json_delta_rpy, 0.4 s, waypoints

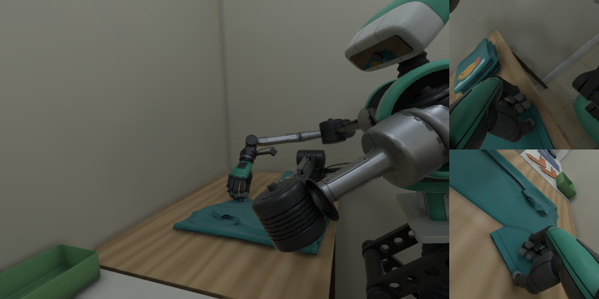R 566 -194 817, 4 3 -100, 10 99 4, 30, tips 15 24 124, 21 69 126, 4 69 125, -13 70 122, -28 71 109. L 267 -94 816, 0 0 -100, 10 99 0, 19, tips 15 -30 124, 21 -64 125, 4 -64 125, -12 -64 122, -28 -67 109. Base. Camera 205 773 1160, 40 -90 -15, -92 -40 -6

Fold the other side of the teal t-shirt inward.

{"right": {"position": {"x": -0.1, "y": 2.6, "z": -3.4}, "rotation": {"roll": 0.2, "pitch": 0.3, "yaw": 0.1}, "grip": 0.00, "thumb": {"thumb_x": 4.2, "thumb_y": 36.7, "thumb_z": -14.8}, "index": {"index_x": -1.2, "index_y": -20.8, "index_z": -6.9}, "middle": {"middle_x": 1.0, "middle_y": -10.8, "middle_z": -4.1}, "ring": {"ring_x": 0.0, "ring_y": -8.1, "ring_z": 0.1}, "little": {"little_x": -0.1, "little_y": -6.8, "little_z": 0.0}}, "left": {"position": {"x": 0.7, "y": 3.3, "z": -2.8}, "rotation": {"roll": 0.9, "pitch": 0.2, "yaw": -0.2}, "grip": 0.00, "thumb": {"thumb_x": 3.0, "thumb_y": -25.7, "thumb_z": -9.3}, "index": {"index_x": 0.0, "index_y": 15.2, "index_z": -5.3}, "middle": {"middle_x": 0.0, "middle_y": 8.1, "middle_z": -3.2}, "ring": {"ring_x": 0.0, "ring_y": 7.3, "ring_z": 0.1}, "little": {"little_x": -0.1, "little_y": 7.4, "little_z": 0.0}}, "base": {"forward": -0.2, "left": 0.0, "turn_left": 0.0}}
